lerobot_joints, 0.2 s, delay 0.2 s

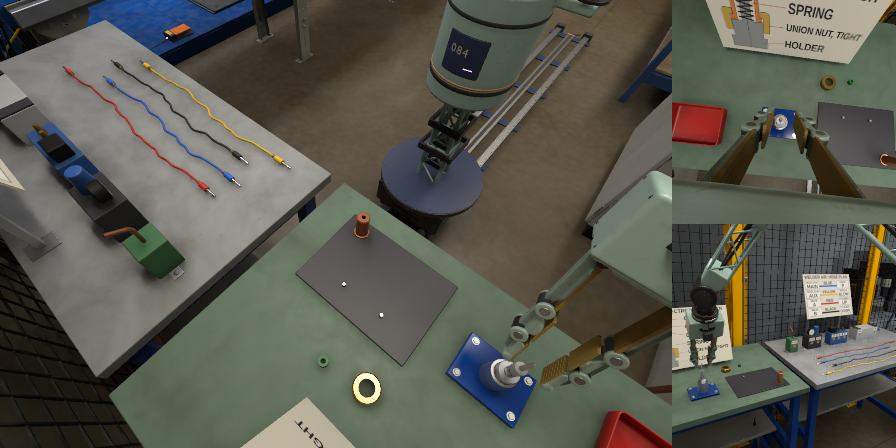R joints -34 48 93 -36 24 -113, 866 473 154, 41 -1 -91, -2 -100 0, 40. Torso joints 222. Camera 1090 322 588, -40 -34 -85, -66 75 0
{"j1.pos": -34.3, "j2.pos": 47.8, "j3.pos": 92.7, "j4.pos": -36.0, "j5.pos": 23.6, "j6.pos": -113.5, "grip.pos": 23, "t1.pos": 221.6}

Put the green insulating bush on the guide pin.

{"j1.pos": -30.6, "j2.pos": 46.1, "j3.pos": 92.4, "j4.pos": -35.1, "j5.pos": 25.2, "j6.pos": -114.5, "grip.pos": 23, "t1.pos": 221.5}
